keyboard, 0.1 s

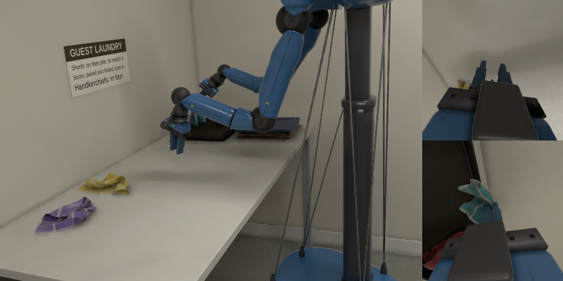R -105 422 2377, -69 67 28, -63 -74 21, 3. L -177 495 1712, -18 96 19, 67 26 -69, 29. Base. Camera 601, -2 27 96, 100 8 0

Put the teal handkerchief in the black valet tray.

R> a1 f2 w16 j1 x1
